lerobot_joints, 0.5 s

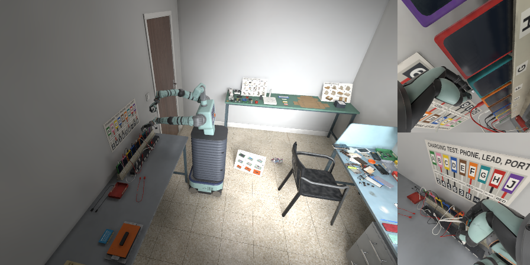R joints 122 15 -75 49 127 -72 86, 537 211 1205, -29 54 -79, 96 20 -21, 0, tips 14 32 90, 16 43 92, 6 38 54. L joints 91 10 -103 31 62 -102 66, 697 202 952, 1 96 -27, -100 -1 -7, 1, tips 11 -32 104, 18 -45 105, 4 -46 105. Torso joints 237. Base. Camera -264 1880 2147, 16 -82 -55, -98 -19 -1
{"right_j1.pos": 122.2, "right_j2.pos": 15.4, "right_j3.pos": -74.7, "right_j4.pos": 49.1, "right_j5.pos": 126.6, "right_j6.pos": -71.7, "right_j7.pos": 86.2, "right_grip.pos": 0, "right_thumb_x.pos": 14.1, "right_thumb_y.pos": 32.5, "right_thumb_z.pos": 90.0, "right_index_x.pos": 15.9, "right_index_y.pos": 43.2, "right_index_z.pos": 92.0, "right_middle_x.pos": 5.5, "right_middle_y.pos": 37.7, "right_middle_z.pos": 54.2, "left_j1.pos": 90.9, "left_j2.pos": 9.8, "left_j3.pos": -103.5, "left_j4.pos": 30.6, "left_j5.pos": 61.6, "left_j6.pos": -101.5, "left_j7.pos": 66.5, "left_grip.pos": 1, "left_thumb_x.pos": 11.4, "left_thumb_y.pos": -32.3, "left_thumb_z.pos": 103.7, "left_index_x.pos": 18.3, "left_index_y.pos": -44.7, "left_index_z.pos": 104.7, "left_middle_x.pos": 3.5, "left_middle_y.pos": -46.1, "left_middle_z.pos": 105.3, "t1.pos": 237.2, "forward.pos": 0.0, "left.pos": 0.0, "turn_left.pos": 0.0}

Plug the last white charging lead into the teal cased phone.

{"right_j1.pos": 122.1, "right_j2.pos": 15.3, "right_j3.pos": -74.6, "right_j4.pos": 48.8, "right_j5.pos": 126.7, "right_j6.pos": -71.9, "right_j7.pos": 86.0, "right_grip.pos": 0, "right_thumb_x.pos": 15.4, "right_thumb_y.pos": 36.3, "right_thumb_z.pos": 88.7, "right_index_x.pos": 16.6, "right_index_y.pos": 39.0, "right_index_z.pos": 89.8, "right_middle_x.pos": 5.5, "right_middle_y.pos": 37.7, "right_middle_z.pos": 54.1, "left_j1.pos": 90.1, "left_j2.pos": 9.4, "left_j3.pos": -104.0, "left_j4.pos": 30.1, "left_j5.pos": 60.5, "left_j6.pos": -101.3, "left_j7.pos": 68.7, "left_grip.pos": 0, "left_thumb_x.pos": 16.5, "left_thumb_y.pos": -61.9, "left_thumb_z.pos": 87.8, "left_index_x.pos": 15.7, "left_index_y.pos": -26.1, "left_index_z.pos": 94.9, "left_middle_x.pos": 4.1, "left_middle_y.pos": -33.6, "left_middle_z.pos": 98.8, "t1.pos": 236.9, "forward.pos": 0.0, "left.pos": -0.1, "turn_left.pos": 0.0}
